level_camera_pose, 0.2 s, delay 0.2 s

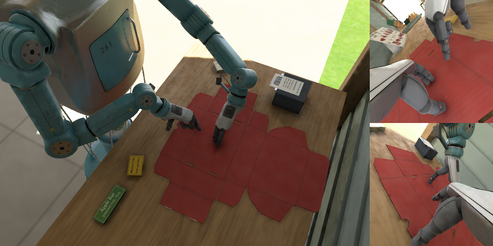R -6 871 599, 9 100 0, 99 -9 -7, 69, tips 15 -12 123, 16 101 125, 6 44 74. L 131 892 590, 0 100 0, 44 0 90, 58, tips 15 -10 124, 21 -83 125, 4 -84 125. Base. Camera 1689, 0 81 58, 100 0 0
R499718400509600500599491493069t500500500i500500500m500500500 L533723397500600500544500590058t500500500i500500500m500500500 B500500500

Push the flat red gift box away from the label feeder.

R499721400509600499599491492069i500504499m500500499 L533726398500600501544500590059t501500500i500500501
